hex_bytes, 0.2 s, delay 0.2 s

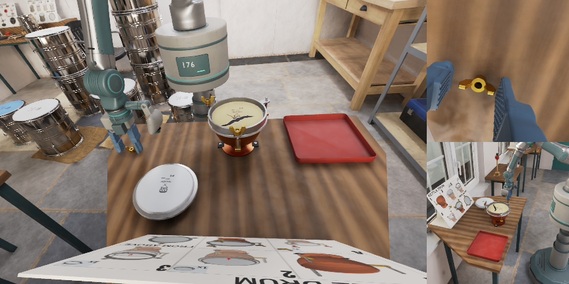R -317 460 515, 1 100 1, 100 0 -8, 54. Base. Camera 476, -7 66 75, 99 10 0

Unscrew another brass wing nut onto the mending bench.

84391263B7FC7FB8CB5F3800800800
